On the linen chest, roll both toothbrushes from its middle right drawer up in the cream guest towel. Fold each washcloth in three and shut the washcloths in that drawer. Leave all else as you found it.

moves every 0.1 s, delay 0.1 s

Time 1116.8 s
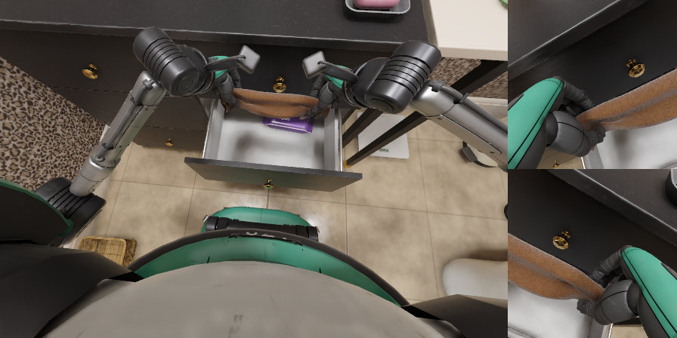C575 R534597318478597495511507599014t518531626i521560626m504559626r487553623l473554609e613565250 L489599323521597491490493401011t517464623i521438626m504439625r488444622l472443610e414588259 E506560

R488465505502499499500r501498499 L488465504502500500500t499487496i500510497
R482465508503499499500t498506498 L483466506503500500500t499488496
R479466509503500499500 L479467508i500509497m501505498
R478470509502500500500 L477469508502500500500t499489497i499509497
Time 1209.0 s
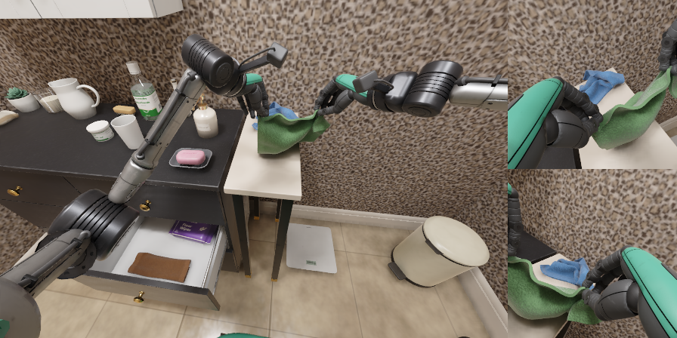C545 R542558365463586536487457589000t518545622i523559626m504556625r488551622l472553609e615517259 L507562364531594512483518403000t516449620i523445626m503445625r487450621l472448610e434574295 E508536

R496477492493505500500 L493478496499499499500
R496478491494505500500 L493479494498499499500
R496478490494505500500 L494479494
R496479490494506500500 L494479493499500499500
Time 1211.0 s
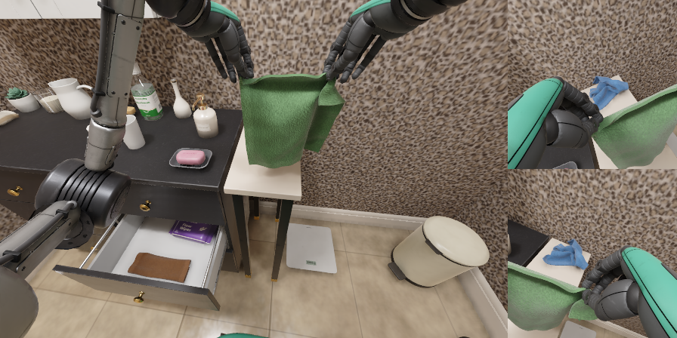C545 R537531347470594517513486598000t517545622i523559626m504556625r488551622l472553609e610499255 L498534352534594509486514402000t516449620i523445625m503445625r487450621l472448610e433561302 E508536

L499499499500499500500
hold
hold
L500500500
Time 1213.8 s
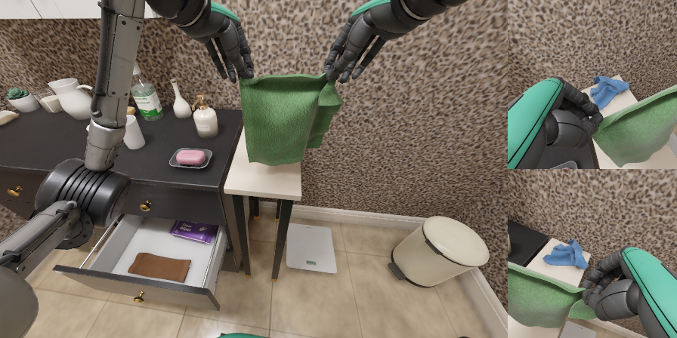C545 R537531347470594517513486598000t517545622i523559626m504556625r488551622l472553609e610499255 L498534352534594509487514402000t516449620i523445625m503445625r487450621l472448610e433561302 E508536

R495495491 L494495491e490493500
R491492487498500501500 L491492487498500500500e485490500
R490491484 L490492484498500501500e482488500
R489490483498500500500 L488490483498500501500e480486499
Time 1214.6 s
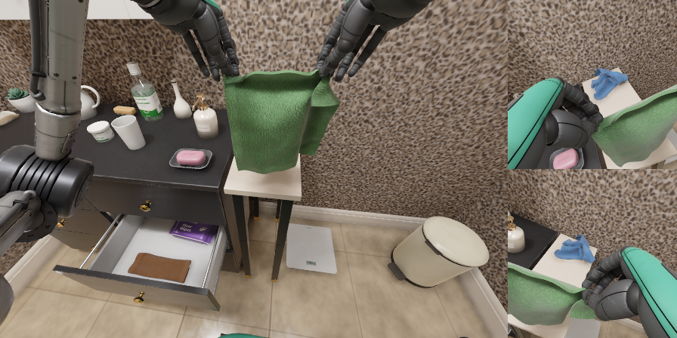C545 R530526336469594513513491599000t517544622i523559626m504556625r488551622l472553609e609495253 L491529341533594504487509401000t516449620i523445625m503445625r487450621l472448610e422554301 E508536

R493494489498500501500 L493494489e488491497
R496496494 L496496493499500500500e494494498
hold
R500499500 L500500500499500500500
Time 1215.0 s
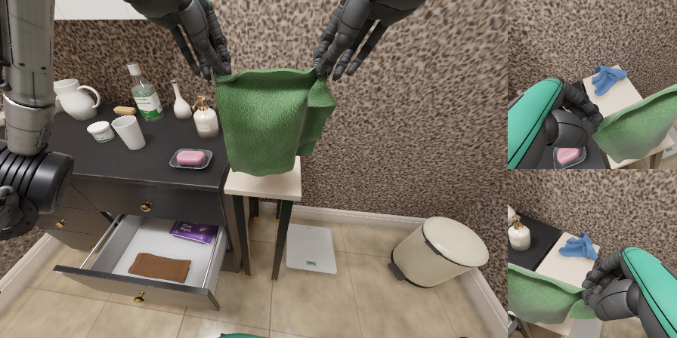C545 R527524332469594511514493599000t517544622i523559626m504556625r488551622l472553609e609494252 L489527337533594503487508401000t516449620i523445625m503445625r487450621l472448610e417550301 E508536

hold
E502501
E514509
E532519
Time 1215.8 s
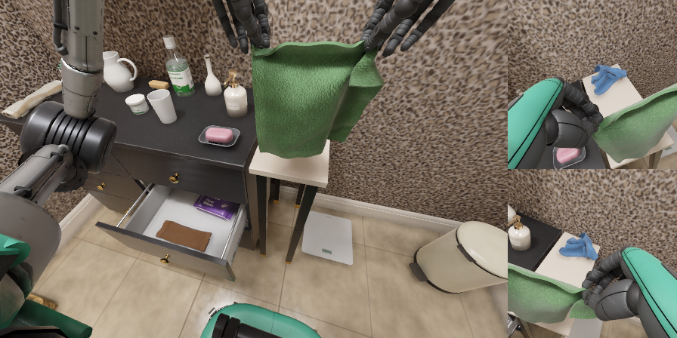C550 R543523328471594515528493596000t517544622i523559626m504556625r488551622l472553609e611492236 L505526339533594497471507404000t516449620i523445625m503445625r487450621l472448610e429548314 E517541

hold
hold
hold
hold
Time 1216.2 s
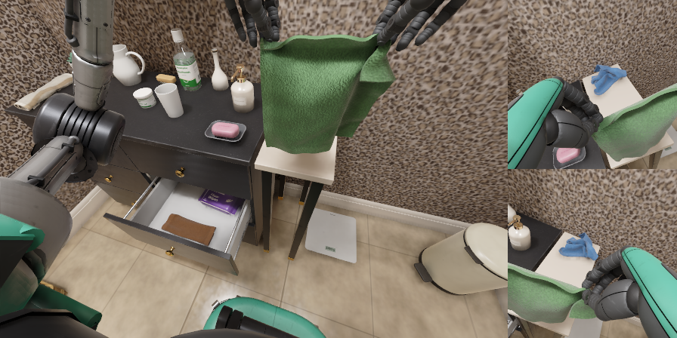C550 R545523328471594516530493595000t517544622i523559626m504556625r488551622l472553609e611492235 L507525339533594496470507405000t516449620i523445625m503445625r487450621l472448610e431548315 E518542

hold
B499503500
B498511500
B495522500
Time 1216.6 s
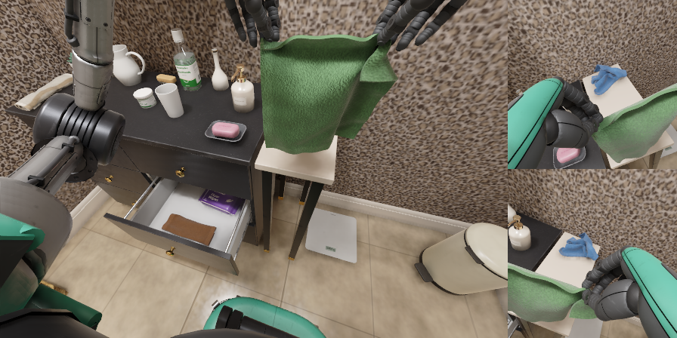C550 R545523328471594516530493595000t517544622i523559626m504556625r488551622l472553609e610492235 L507525339533594496470507405000t516449620i523445625m503445625r487450621l472448610e430548315 E518542

B493533501
B491541501
B490547501
B489550501
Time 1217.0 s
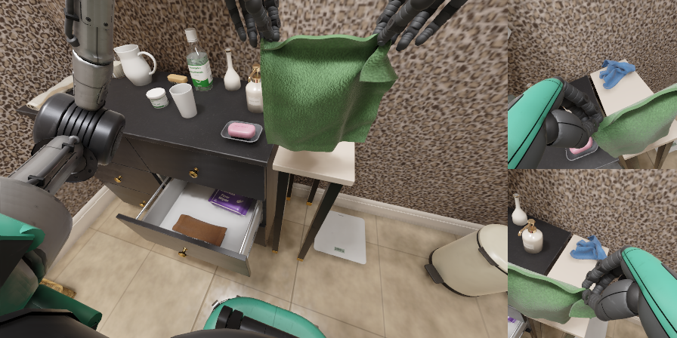C550 R545523328471594516530493595000t517544622i523559626m504556625r488551622l472553609e613492234 L507525339533594496470507405000t516449620i523445625m503445625r487450621l472448610e433548315 E518542

B489551501
B489550500
B490546500
B491539501
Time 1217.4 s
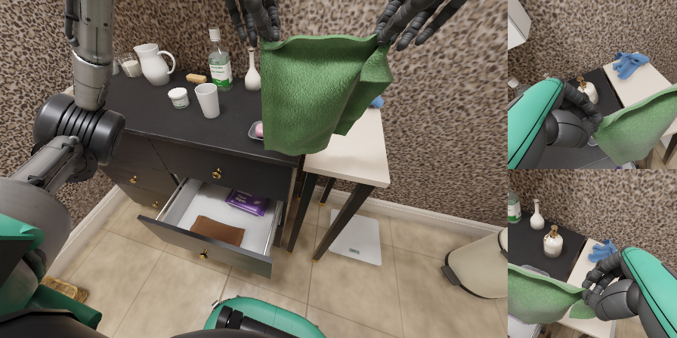C550 R545523328471594516530493595000t517544622i523559626m504556625r488551622l472553609e613492234 L507525339533594496470507405000t516449620i523445625m503445625r487450621l472448610e433548315 E518542

R502500499 B493531501
R504500499500500500500 B495521500
B498510500
B499505501
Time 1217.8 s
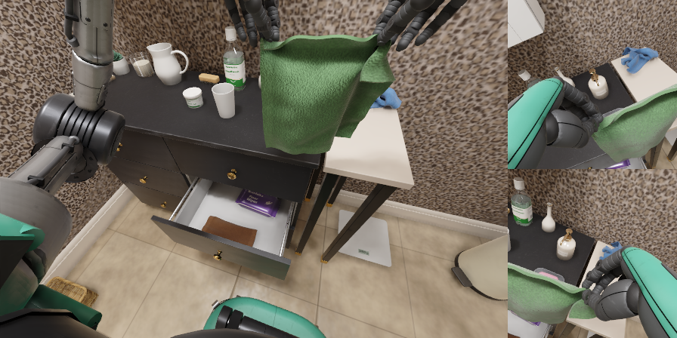C551 R545522328472595516530493595000t517544622i523559626m504556625r488551622l472553609e612492235 L508525339533594496470507405000t516449620i523445625m503445625r487450621l472448610e432548315 E518542

B500507500
B500514500
B501520500
B500527500
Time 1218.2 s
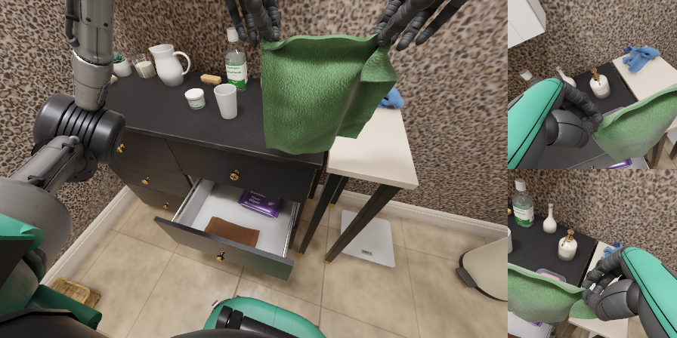C550 R545523328471594516530493595000t517544622i523559626m504556625r488551622l472553609e610492235 L507525339532595496470507405000t516449620i523445625m503445625r487450621l472448610e431548315 E518542

B500532500
B500538500
B501543500
B501548500
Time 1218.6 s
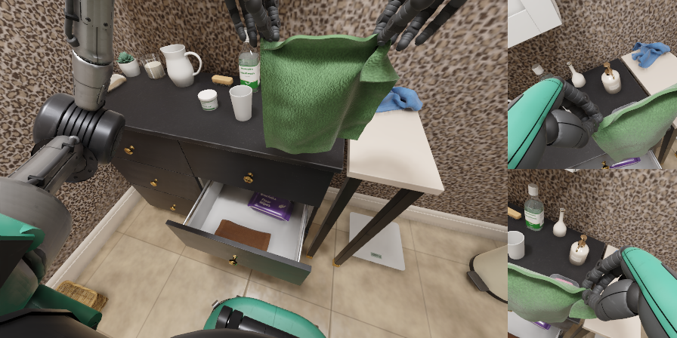C550 R545523328471594516530493595000t517544622i523559626m504556625r488551622l472553609e612492234 L507525339533594496470507405000t516449620i523445625m503445625r487450621l472448610e432548315 E518542

B501552500
B500556500
B500560500
B501562500
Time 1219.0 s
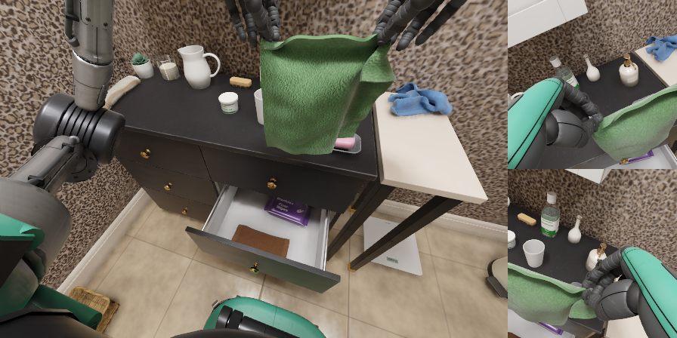C551 R545523328471594516530493595000t517544622i523559626m504556625r488551622l472553609e613492234 L507525339533594496470507405000t516449620i523445625m503445625r487450621l472448610e433548314 E518542

B501565499
L499500501 B500566500
B500567500
B501567500
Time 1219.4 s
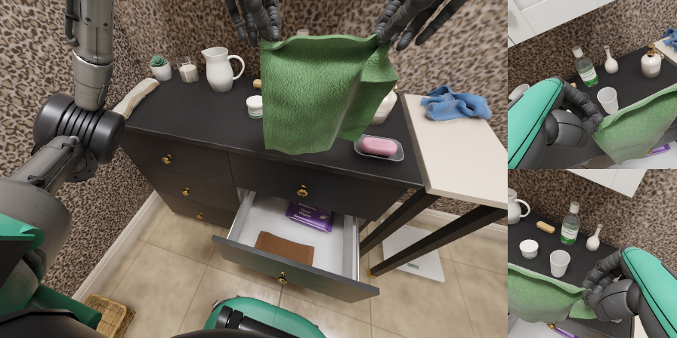C551 R545523328471594516530493595000t517544622i523559626m504556625r488551622l472553609e614492233 L507525339533594496470507405000t516449620i523445625m503445625r487450621l472448610e434548314 E518542

B501568499
B501567500
B500565500
B500562500
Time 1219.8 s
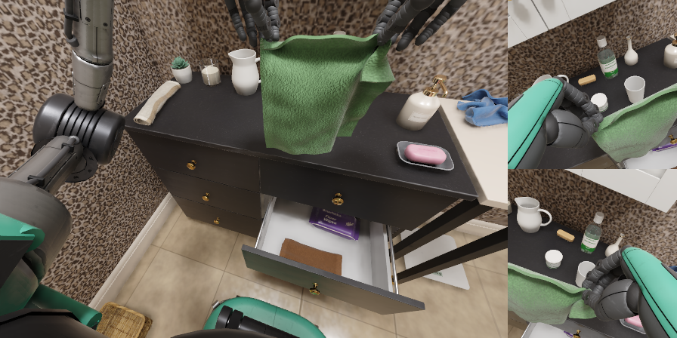C550 R545523328471594516530493595000t517544622i523559626m504556625r488551622l472553609e614492233 L507525339533594496470507405000t516449620i523445625m503445625r487450621l472448610e434548314 E518542

B500560500
B501557500
B501553500
B501548500
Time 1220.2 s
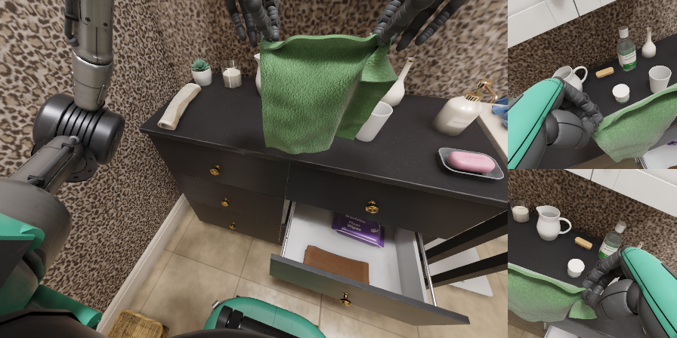C550 R545522328471594516530493595000t517544622i523559626m504556625r488551622l472553609e614492234 L507525339533594496470507405000t516449620i523445625m503445625r487450621l472448610e433548314 E518542

B500544500
B500539500
B500534500
B500528500
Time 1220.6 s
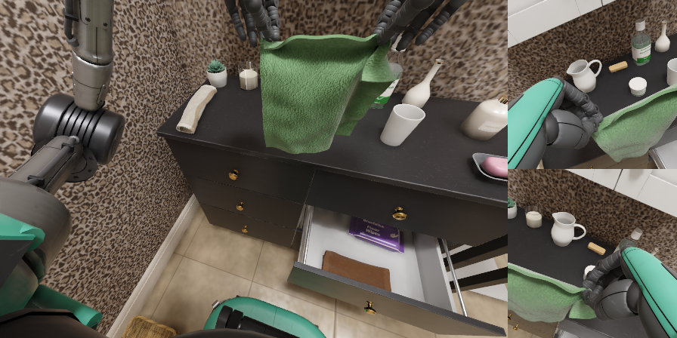C550 R545522328471594516530493595000t517544622i523559626m504556625r488551622l472553609e613492234 L507525339533594496470507405000t516449620i523445625m503445625r487450621l472448610e433548315 E518542

B500521500
B501515500
B501509500
hold
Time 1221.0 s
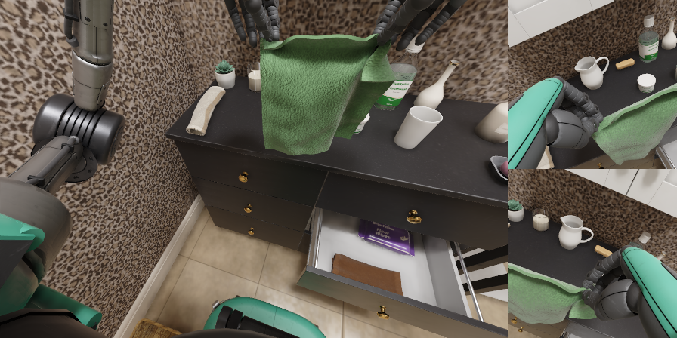C550 R545523328471594516530493595000t517544622i523559626m504556625r488551622l472553609e612492234 L507525339533594496470507405000t516449620i523445625m503445625r487450621l472448610e431548315 E518542

hold
hold
hold
hold
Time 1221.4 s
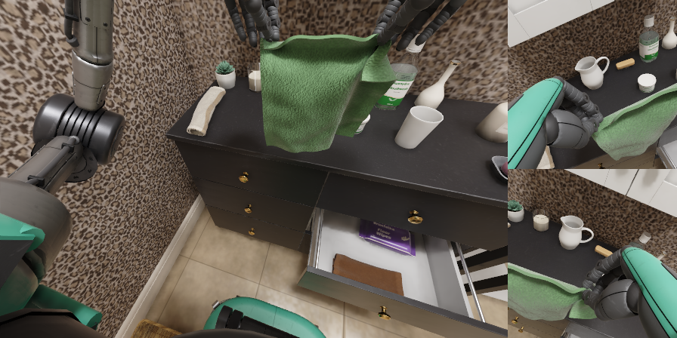C550 R545523328471594516530493595000t517544622i523559626m504556625r488551622l472553609e610492235 L507525339533594496470507405000t516449620i523445625m503445625r487450621l472448610e430548315 E518542

hold
hold
hold
hold
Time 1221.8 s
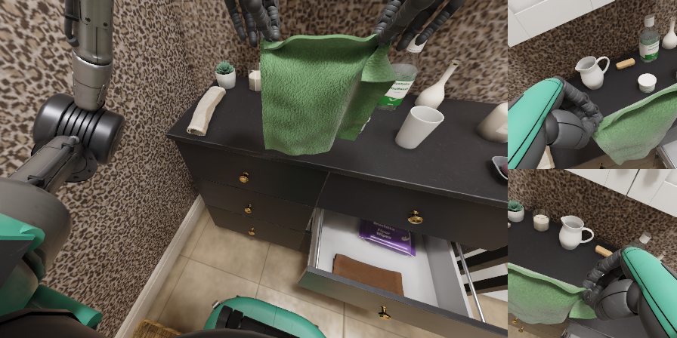C550 R545523328471594516530493595000t517544622i523559626m504556625r488551622l472553609e611492235 L507525339533594496470507405000t516449620i523445625m503445625r487450621l472448610e431548315 E518542

hold
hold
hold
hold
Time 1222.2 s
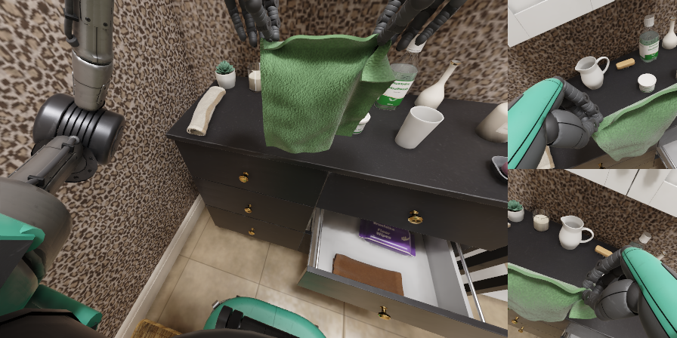C550 R545523328471594516530493595000t517544622i523559626m504556625r488551622l472553609e611492235 L507525339533594496470507405000t516449620i523445625m503445625r487450621l472448610e431548315 E518542

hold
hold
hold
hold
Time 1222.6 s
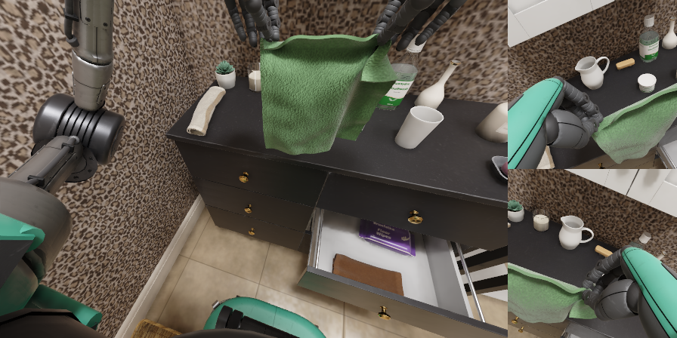C550 R545523328471594516530493595000t517544622i523559626m504556625r488551622l472553609e611492235 L507525339533594496470507405000t516449620i523445625m503445625r487450621l472448610e431548315 E518542

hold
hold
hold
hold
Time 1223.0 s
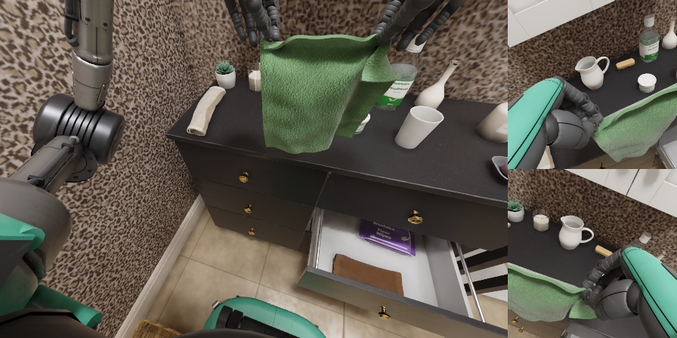C550 R545523328471594516530493595000t517544622i523559626m504556625r488551622l472553609e611492235 L507525339533594496470507405000t516449620i523445625m503445625r487450621l472448610e431548315 E518542

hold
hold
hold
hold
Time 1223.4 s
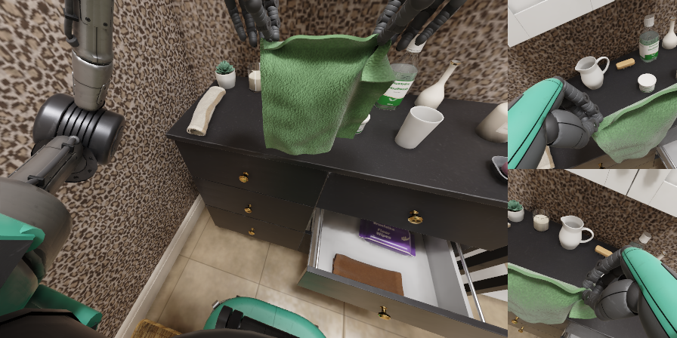C550 R545523328471594516530493595000t517544622i523559626m504556625r488551622l472553609e611492235 L507525339533594496470507405000t516449620i523445625m503445625r487450621l472448610e431548315 E518542

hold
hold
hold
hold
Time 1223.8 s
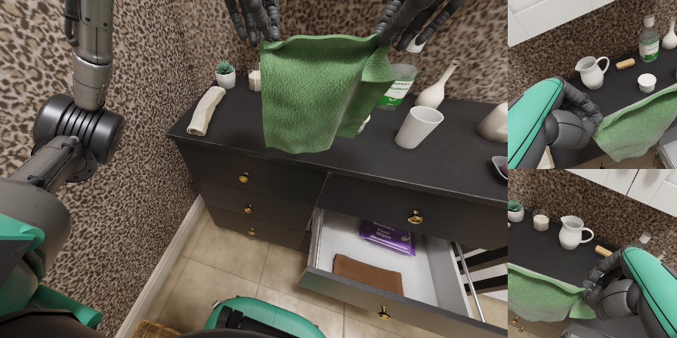C550 R545523328471594516530493595000t517544622i523559626m504556625r488551622l472553609e611492235 L507525339533594496470507405000t516449620i523445625m503445625r487450621l472448610e431548315 E518542

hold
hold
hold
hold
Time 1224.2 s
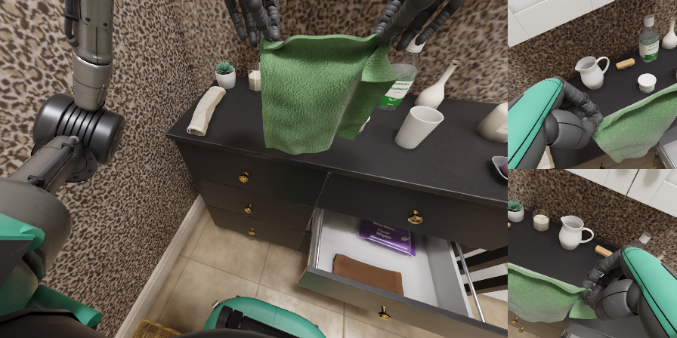C550 R545523328471594516530493595000t517544622i523559626m504556625r488551622l472553609e611492235 L507525339533594496470507405000t516449620i523445625m503445625r487450621l472448610e431548315 E518542

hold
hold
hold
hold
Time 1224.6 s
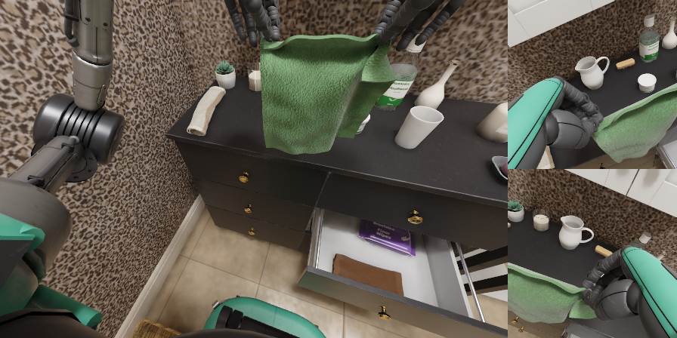C550 R545523328471594516530493595000t517544622i523559626m504556625r488551622l472553609e611492235 L507525339533594496470507405000t516449620i523445625m503445625r487450621l472448610e431548315 E518542

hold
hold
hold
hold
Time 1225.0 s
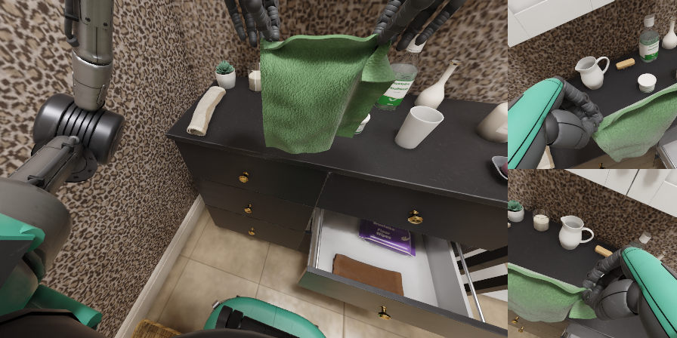C550 R545523328471594516530493595000t517544622i523559626m504556625r488551622l472553609e611492235 L507525339533594496470507405000t516449620i523445625m503445625r487450621l472448610e431548315 E518542

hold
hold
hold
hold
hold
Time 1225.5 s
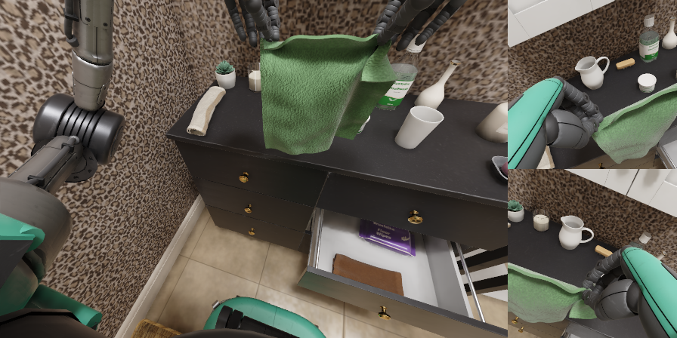C550 R545523328471594516530493595000t517544622i523559626m504556625r488551622l472553609e611492235 L507525339533594496470507405000t516449620i523445625m503445625r487450621l472448610e431548315 E518542

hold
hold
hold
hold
R496500499 L496500499
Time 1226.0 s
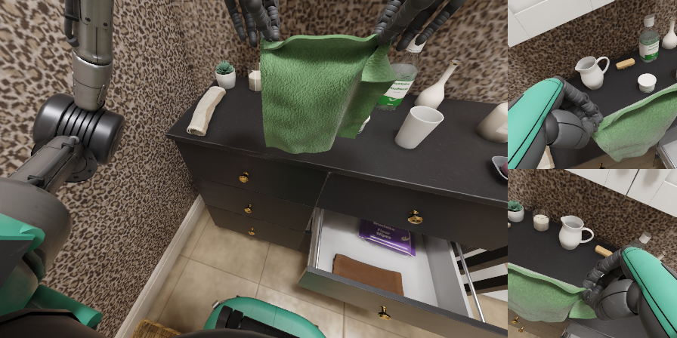C550 R545523328471594516530493595000t517544622i523559626m504556625r488551622l472553609e611492235 L507525339533594496470507405000t516449620i523445625m503445625r487450621l472448610e431548315 E518542

R492500498 L492500498e488496497
R486500498499500500500 L486500498499500500500e478493495
R481500497498500500500 L480501498498500501500e472492492
R477502497498500501500 L477503497e469493489
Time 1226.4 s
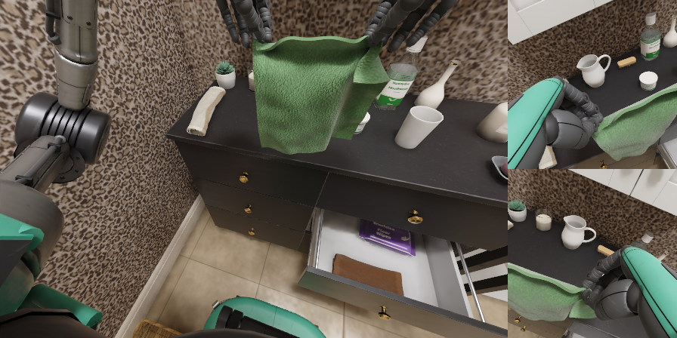C550 R540523327471595515530494595000t517544622i523559626m504556625r488551622l472553609e609491236 L503525339533594495470506405000t516449620i523445625m503445625r487450621l472448610e426547314 E518542

R475503496498500501500 L476504496498500501500e466493486
R476506496 L476506496e466494484
R477506497498501501500 L476506497498500500500e467493482
R478508497 L477507497498501501500e468493480
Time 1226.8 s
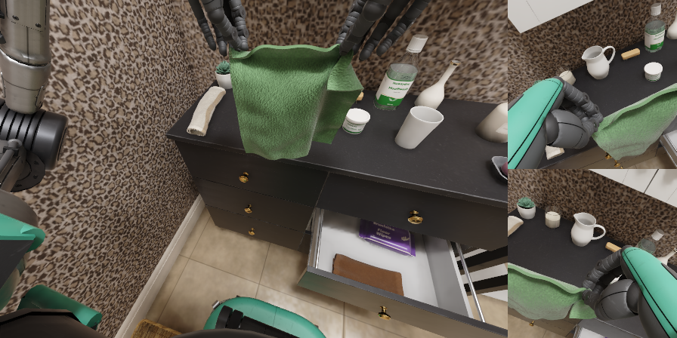C550 R531525326470595513530497595000t517544622i523559626m504556625r488551622l472553609e605488240 L494528337532595493470504405000t516449620i523445625m503445625r487450621l472448610e413544309 E518542

R478508497498500501500 L478508497498501501500e472497480
R479509497498500500500 L479509497498500501500e477499481
R480510497498500500500 L480511497497500501500
R480512497497500501500 L480512497497500501500
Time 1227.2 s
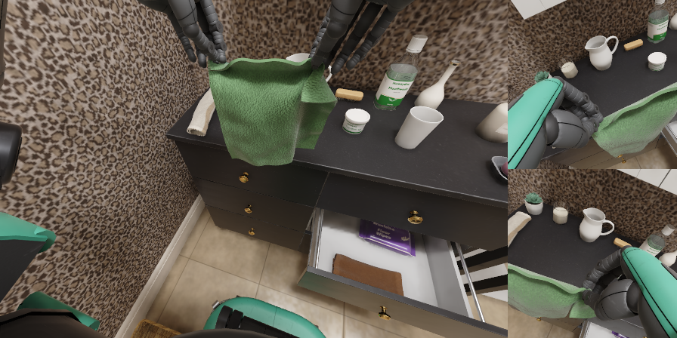C550 R522529324470595510531500595000t517544622i523559626m504556625r488551622l472553609e600485244 L484532336531595490469500405000t516449620i523445625m503445625r487450621l472448610e401542301 E518542

R480514497497500501500 L480515497497500502500
R481517497497500500500 L481517497498500502500
R482518498497500500500 L483518498498500502500
R486520499497500500500e489500510 L486520499497500502500
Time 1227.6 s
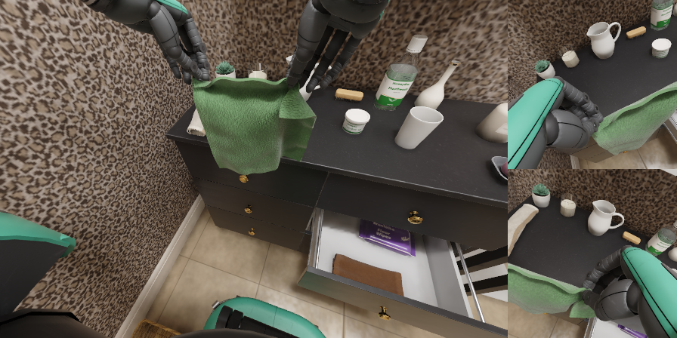C550 R513535323469595506531504595000t517544622i523559626m504556625r488551622l472553609e595485249 L476538335529595487469496405000t516449620i523445625m503445625r487450621l472448610e392542292 E518542

R489521500497500500500e491501509 L489521500
R492522501e493502509 L492522501498500501500
R494522501499500501500e495504509 L494521501
R496521501 L496520501499500501500
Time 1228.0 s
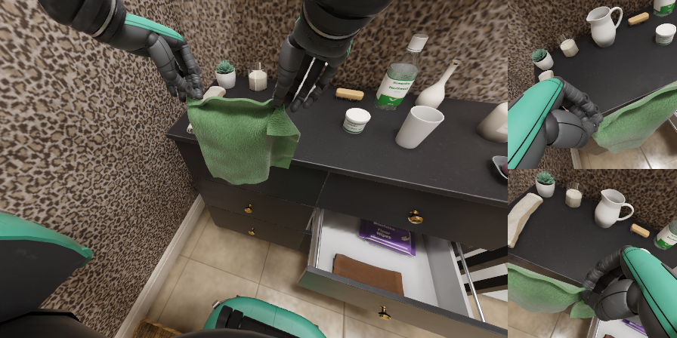C551 R509544323469595503531507595000t517544622i523559626m504556625r488551622l472553609e591485254 L472547335527595484469493405000t516449620i523445625m503445625r487450621l472448610e385538282 E518542

R498520500499500500500 L497519501
R499514501 L499515501499500500500
R499510500 L499511500
R500505500
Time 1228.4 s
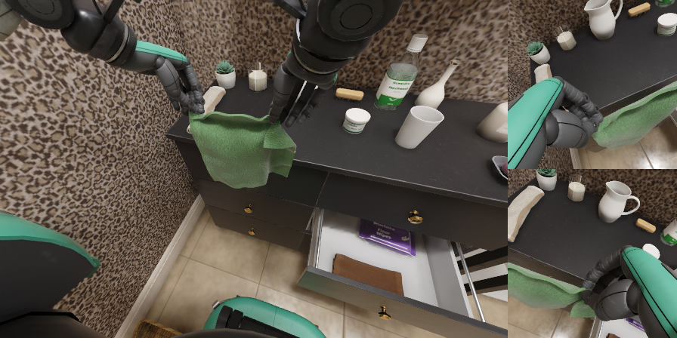C551 R508551323468595502531508595000t517544622i523559626m504556625r488551622l472553609e589487257 L471554335527595482469491405000t516449620i523445625m503445625r487450621l472448610e381531275 E518542

L500501500
hold
R500500500
hold
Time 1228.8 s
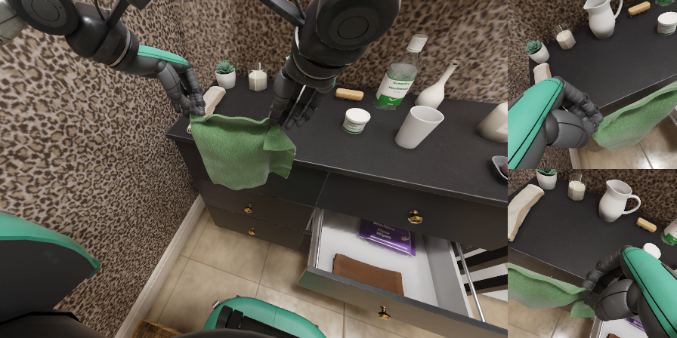C550 R508552323468595502531508595000t517544622i523559626m504556625r488551622l472553609e589487257 L471555335527595482469491405000t516449620i523445625m503445625r487450621l472448610e381529275 E518542

hold
hold
hold
hold
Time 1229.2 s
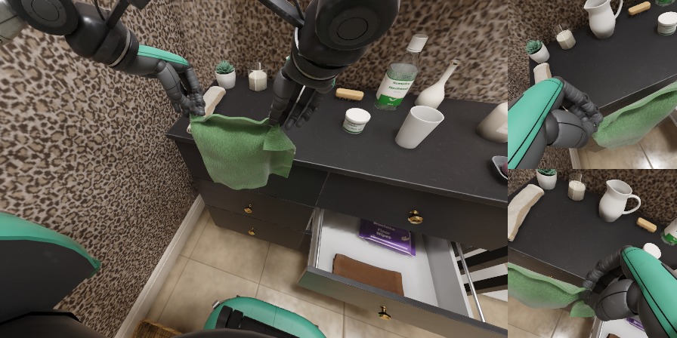C550 R508552323468595502531508595000t517544622i523559626m504556625r488551622l472553609e589487257 L471555335527595482469491405000t516449620i523445625m503445625r487450621l472448610e381529275 E518542

hold
hold
hold
hold
